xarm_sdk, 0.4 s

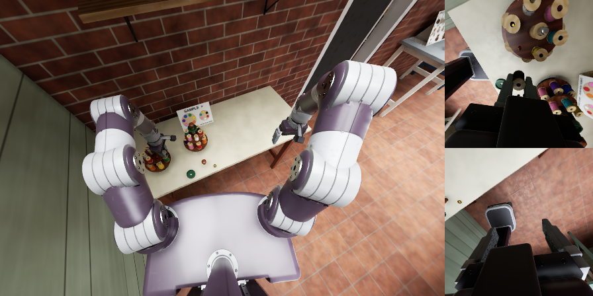R 386 -340 1132, 0 0 -100, 0 -100 0, 94. L 465 281 974, 1 0 -100, 99 -17 1, 25. Base. Camera 10 -6 1745, 51 -5 -86, -10 -100 0
right.set_servo_cartesian([385.7, -339.7, 1131.6, -179.9, 0.1, 0.0])
right.set_gripper_position(850)
left.set_servo_cartesian([464.9, 280.7, 974.1, 179.3, 0.1, 80.3])
left.set_gripper_position(225)
base.move(0.0, 0.0, 0.0)

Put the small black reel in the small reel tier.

right.set_servo_cartesian([385.4, -339.5, 1131.8, -180.0, 0.2, 0.0])
left.set_servo_cartesian([463.1, 336.3, 989.1, 179.7, -0.3, 80.3])
left.set_gripper_position(139)
base.move(0.0, 0.1, 0.0)
